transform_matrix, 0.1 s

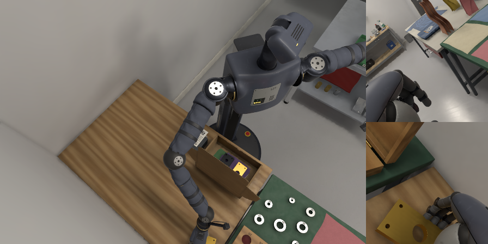R 606 -431 17, 0 0 -100, 83 -55 0, 52, tips 16 13 124, 21 80 125, 4 80 126, -13 80 122, -28 76 109. L 459 421 302, 19 -1 -98, -89 -41 -17, 13, tips 15 -27 124, 15 -67 126, 6 -43 74, -10 -40 66, -22 -39 59. Base. Camera 613 -462 1386, -44 7 -89, 25 97 -5
right matrix: 0.555 0.832 -0.003 0.606 0.832 -0.555 0.002 -0.431 0.000 -0.003 -1.000 0.017; gripper: 0.052; thumb: 0.016 0.013 0.124; index: 0.021 0.080 0.125; middle: 0.004 0.080 0.126; ring: -0.013 0.080 0.122; little: -0.028 0.076 0.109
left matrix: 0.404 -0.894 0.194 0.459 -0.911 -0.413 -0.008 0.421 0.087 -0.173 -0.981 0.302; gripper: 0.013; thumb: 0.015 -0.027 0.124; index: 0.015 -0.067 0.126; middle: 0.006 -0.043 0.074; ring: -0.010 -0.040 0.066; little: -0.022 -0.039 0.059
base: 0.000 0.000 0.000

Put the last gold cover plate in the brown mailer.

right matrix: 0.562 0.827 0.001 0.606 0.827 -0.562 -0.006 -0.432 -0.005 0.004 -1.000 0.037; gripper: 0.037; thumb: 0.018 0.045 0.117; index: 0.021 0.062 0.122; middle: 0.004 0.069 0.123; ring: -0.012 0.077 0.121
left matrix: 0.404 -0.894 0.194 0.458 -0.911 -0.413 -0.008 0.421 0.088 -0.173 -0.981 0.302; thumb: 0.015 -0.027 0.125; index: 0.015 -0.066 0.126
